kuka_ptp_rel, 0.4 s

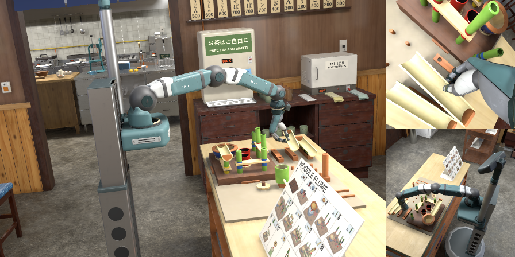R joints -19 75 42 63 -156, 727 199 101, 60 -5 -80, -80 7 -60, 0, tips 15 40 125, 23 54 125, 5 52 126. Torso joints 751. Base. Camera 108 -1681 736, 8 96 -27, 99 -11 -8

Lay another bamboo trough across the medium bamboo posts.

PTP_REL {A1 3.34, A2 -9.91, A3 13.04, A4 -3.19, A5 12.27}
